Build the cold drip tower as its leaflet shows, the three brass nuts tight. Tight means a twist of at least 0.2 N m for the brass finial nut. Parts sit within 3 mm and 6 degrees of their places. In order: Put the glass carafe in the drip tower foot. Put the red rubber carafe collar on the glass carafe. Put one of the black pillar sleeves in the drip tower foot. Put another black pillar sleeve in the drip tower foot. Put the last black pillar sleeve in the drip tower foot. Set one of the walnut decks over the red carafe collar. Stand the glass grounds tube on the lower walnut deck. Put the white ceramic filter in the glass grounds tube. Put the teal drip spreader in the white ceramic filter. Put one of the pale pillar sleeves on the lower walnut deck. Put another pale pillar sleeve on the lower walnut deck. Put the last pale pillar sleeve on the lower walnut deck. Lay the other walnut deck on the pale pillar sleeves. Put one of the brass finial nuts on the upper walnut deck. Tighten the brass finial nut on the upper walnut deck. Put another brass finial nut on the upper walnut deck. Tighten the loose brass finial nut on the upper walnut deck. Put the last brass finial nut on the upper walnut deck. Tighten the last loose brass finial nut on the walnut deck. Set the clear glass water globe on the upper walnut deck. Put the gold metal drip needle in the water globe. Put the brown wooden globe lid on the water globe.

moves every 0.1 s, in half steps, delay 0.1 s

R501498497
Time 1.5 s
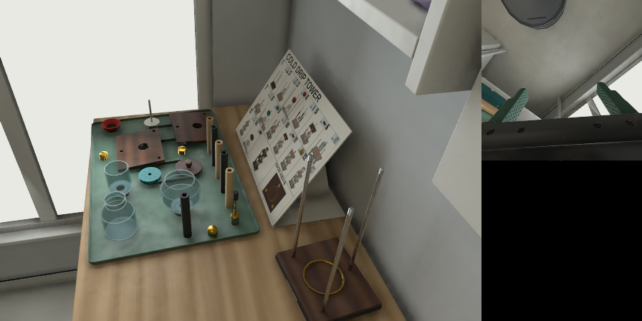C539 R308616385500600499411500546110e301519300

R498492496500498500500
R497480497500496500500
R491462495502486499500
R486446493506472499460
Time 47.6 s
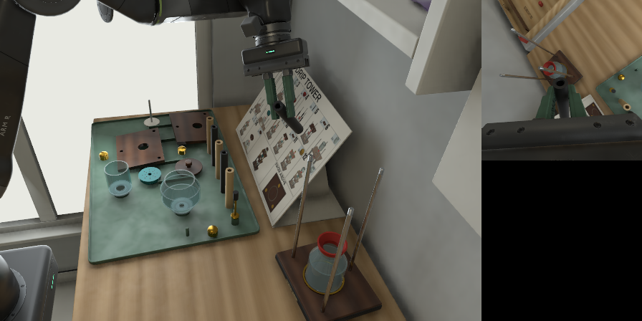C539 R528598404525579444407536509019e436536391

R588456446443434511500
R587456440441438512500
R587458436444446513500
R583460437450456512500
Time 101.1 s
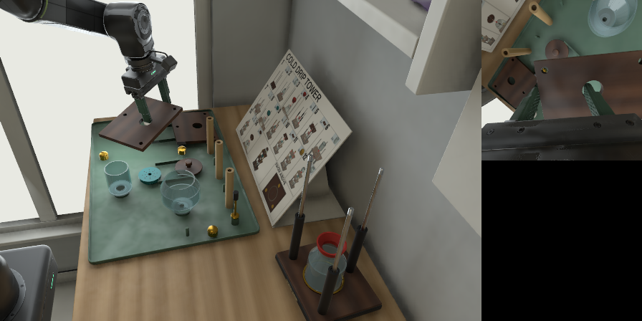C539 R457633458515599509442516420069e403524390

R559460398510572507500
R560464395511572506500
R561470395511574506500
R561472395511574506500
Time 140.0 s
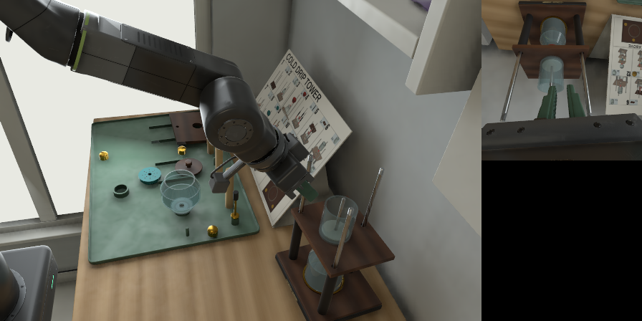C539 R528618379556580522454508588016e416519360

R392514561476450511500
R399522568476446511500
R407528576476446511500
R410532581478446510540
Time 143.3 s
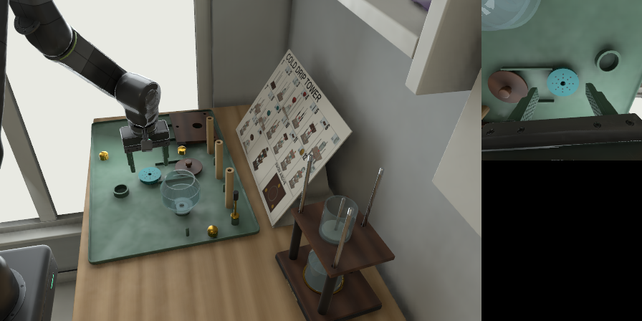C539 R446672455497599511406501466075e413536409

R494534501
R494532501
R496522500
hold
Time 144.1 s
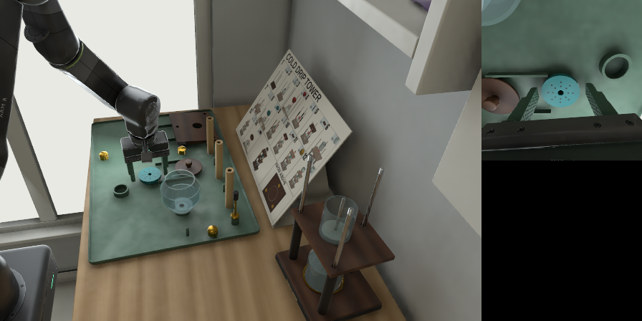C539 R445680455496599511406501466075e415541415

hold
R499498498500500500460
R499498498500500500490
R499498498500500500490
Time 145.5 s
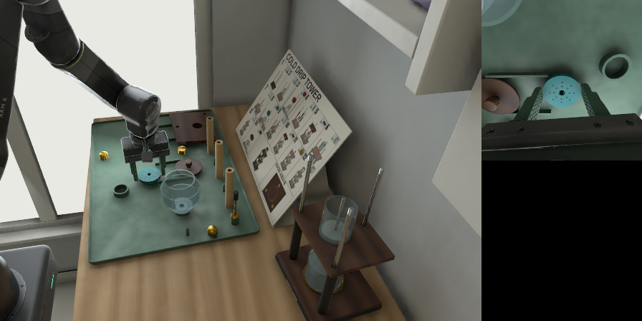C539 R445680455496599511406500466061e415541415

R501436497
R503414492
R512402479
R523402465500504500500
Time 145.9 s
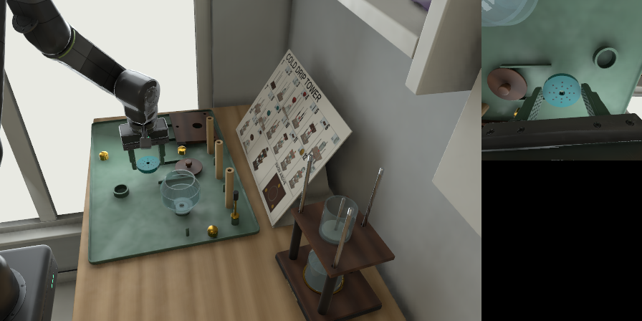C539 R445667455496599511406500466061e411534407

R538406445499508503500
R551412428497514503500
R560418420497520503500
R564426413496524506500
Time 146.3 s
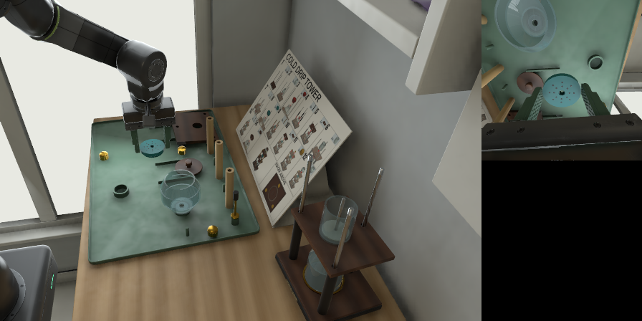C539 R453647444496599511404499472061e409525389

R567432412496528506500
R569438411495532504500
R571440410495536503500
R575442410495538503500
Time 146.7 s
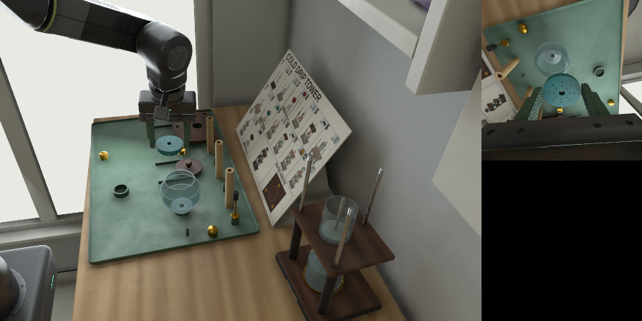C539 R470630423494599510400494495061e409520373

R580448410495540503500
R584452410494542501500
R584456410495546498500
R585458412496546495500
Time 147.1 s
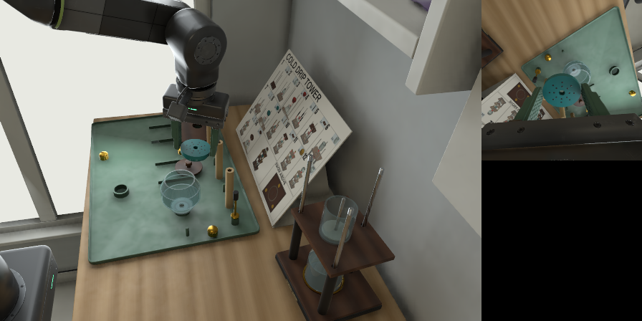C539 R485620406495599509403493521061e412519368

R590462414497546495500
R594470417499548494500
R600478421498546492500
R603482428498544492500
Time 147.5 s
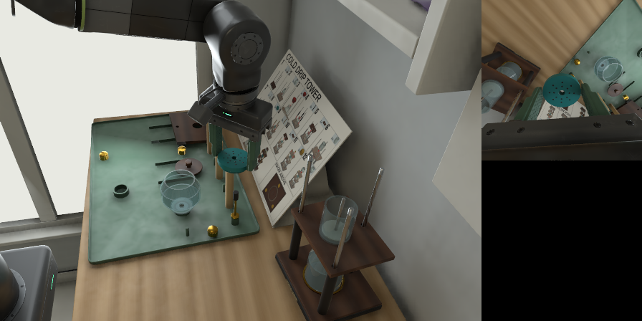C539 R504612388501600508416496554061e418521364

R609492441501538493500
R612502457501532493500
R612514479500522496500
R605524498500514496500
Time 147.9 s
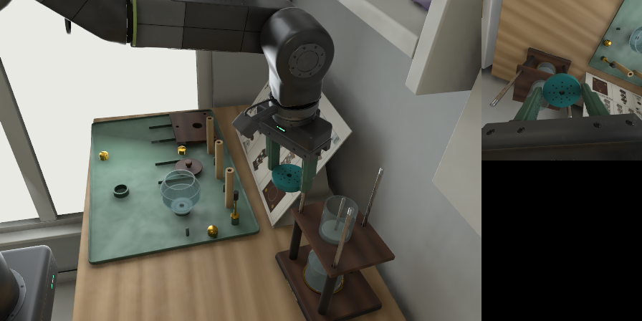C539 R528610375507599507435499576061e434527363

R586528509
R562526511501502497500
R537522509
R518518505
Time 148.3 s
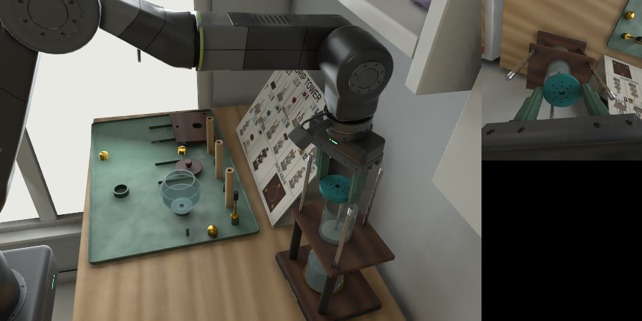C539 R547616375509599507440500580061e450537366

R505510502
hold
R497500499
hold
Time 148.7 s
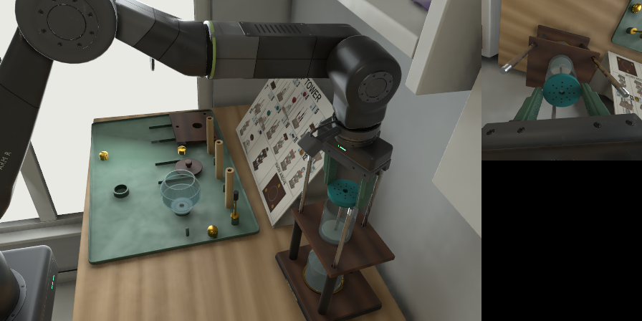C539 R549618376510599507440500580061e453539367

hold
hold
hold
R496498502
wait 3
R497500499
R497504497
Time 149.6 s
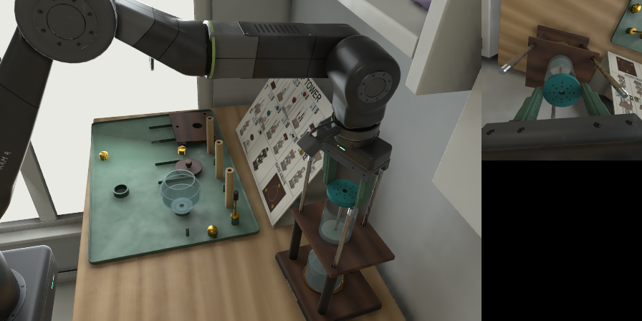C539 R549618376510599507440500580061e453539367

R498506496
R498506496
R499508498
R497508499
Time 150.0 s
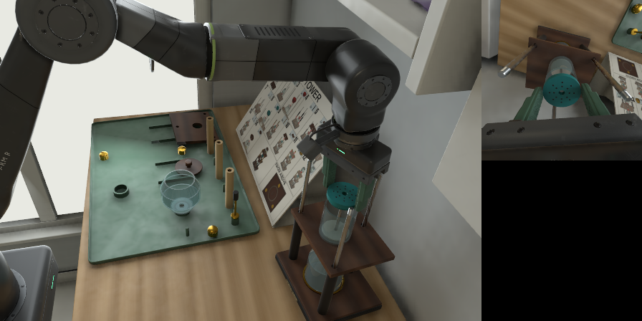C539 R549620376510599507440500580061e453539366

R497508499
R498506501
R498506501
R498508501
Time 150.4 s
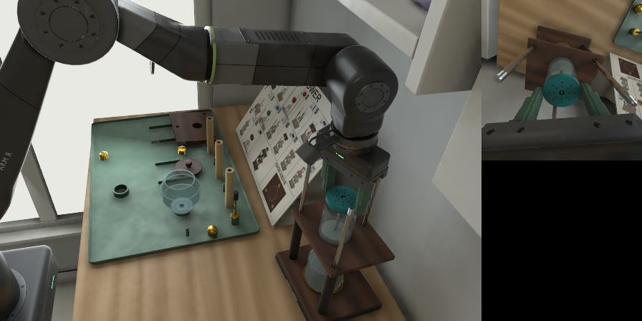C539 R549622376510599507440500580061e453540367

R497506499500506500500
R497502499500518500500
R497500499500526500500
R497500499499528498500
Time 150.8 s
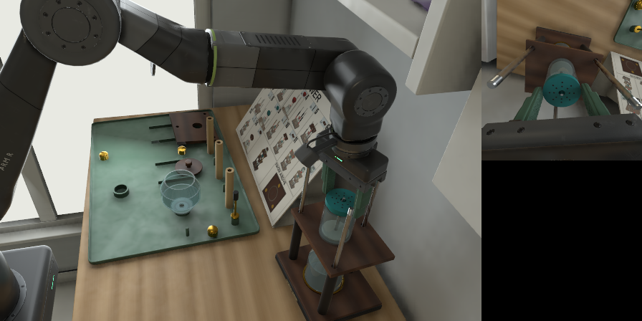C539 R549623376510599507445500583061e454540367

R497502499499526498500
R496502500500526500500
R498504501500522500500
R498504501
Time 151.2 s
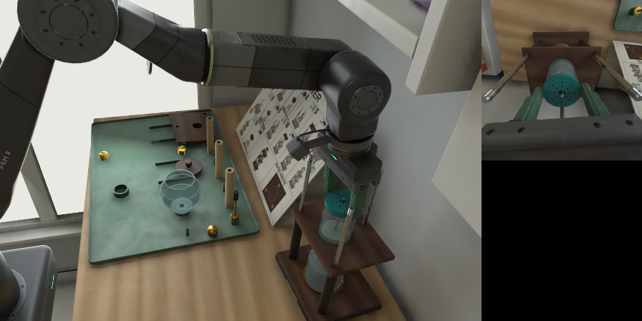C539 R549624375512599504463501593061e453540367

R497504499
R497502499
R497502499
hold
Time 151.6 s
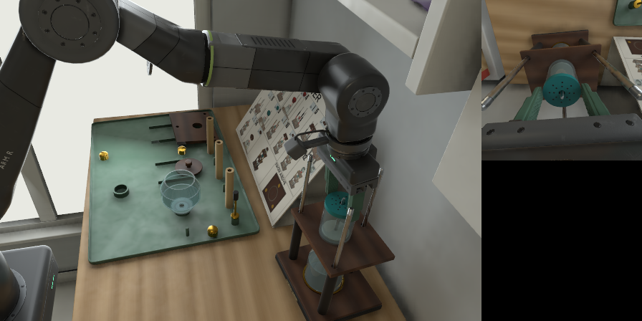C539 R549625375512599503467501594061e453540368

hold
R497500499500500500515
R497500499500500500510
hold
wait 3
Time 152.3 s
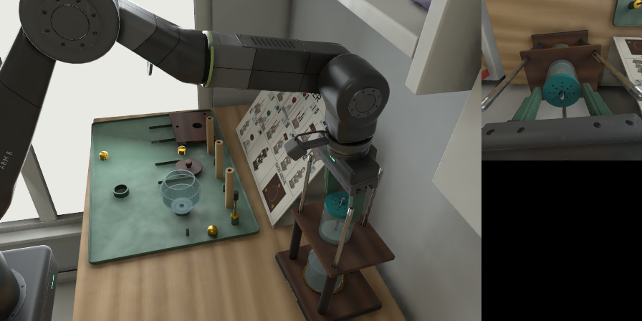C539 R549625375512599504467501594075e453540368

hold
hold
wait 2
R489490496
R474482492502498499500
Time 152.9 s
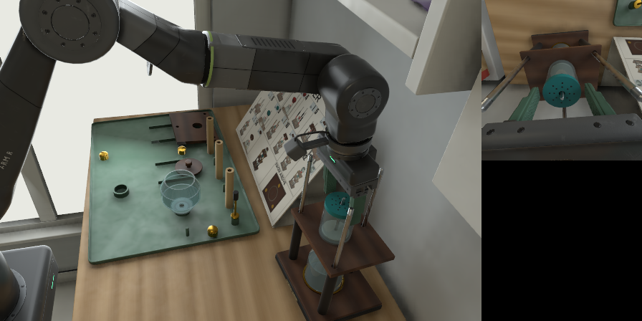C539 R548625375512599503467501594071e452539367

R451474490503488501500
R431470490505476502500
R418476498508462503500
R410486511512452503500
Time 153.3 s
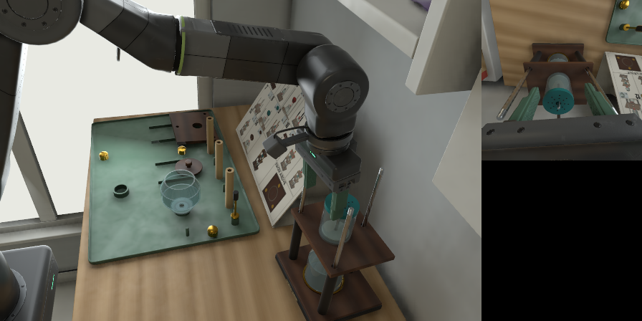C539 R535620374510599509451497587071e441531364

R415498530517444503500
R421506548518438501500
R426518563521434497500
R428524573526432495465
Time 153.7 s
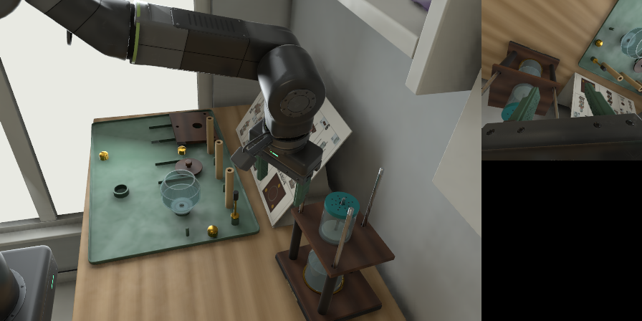C539 R518621383502597525418487556071e432526363

R436532580532434492500
R446538584534438489500
R457546588535442486500
R467554590535448484500
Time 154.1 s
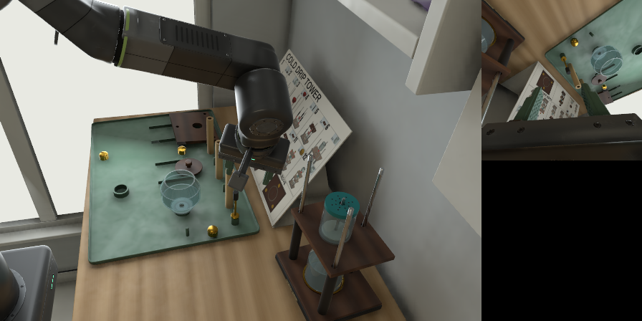C539 R506630402493588546401488509040e432526365

R475558584533458485500
R481558577529466487500
R482554566522476490500
R484546551513488494500
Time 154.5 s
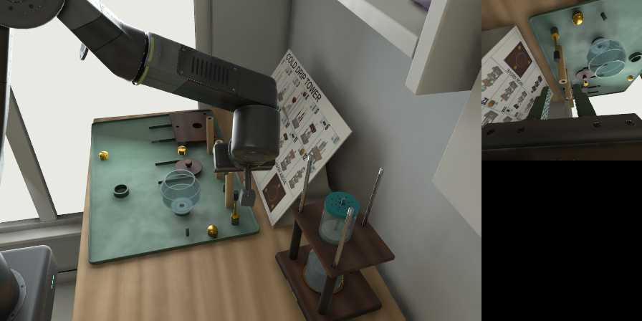C539 R502642418487578561402498481036e441532370

R487532535507496497500
R492520521
R497510508
R499502503500500500500
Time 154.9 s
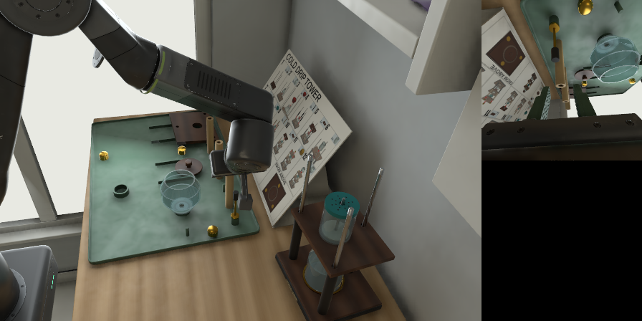C539 R500647424487577563402500479036e444534373

hold
R497498499
R497500499
R499508507
R497520517
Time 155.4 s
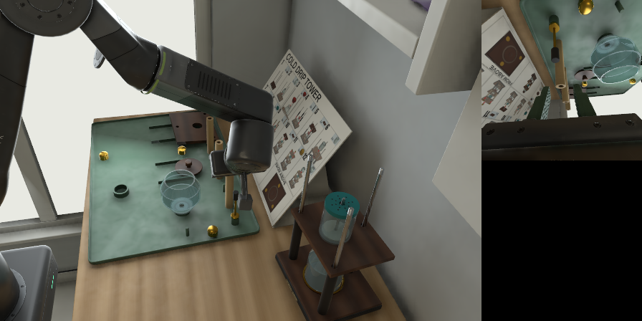C539 R500648424487577563402500479036e444535374

R496534528
R494544534
R494538529
R493524519
